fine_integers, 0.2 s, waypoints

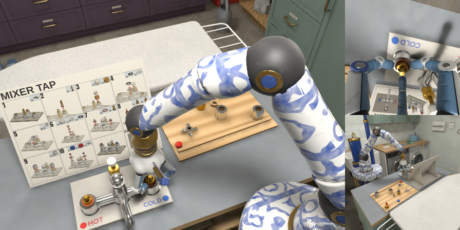R 366 339 58, 0 0 -100, 32 95 0, 39, tips 0 -27 132, 24 13 132, -24 13 132. Base. Camera -121 432 853, 64 -22 -73, -35 -94 -3
36557,33935,5816,5118,30976,-9,3891,0,-2742,13242,2421,1340,13228,-2372,1346,13212,0,0,0

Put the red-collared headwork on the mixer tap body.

36560,33950,7390,5116,30980,-14,3864,0,-2722,13235,2427,1354,13221,-2362,1353,13203,3,-4,0
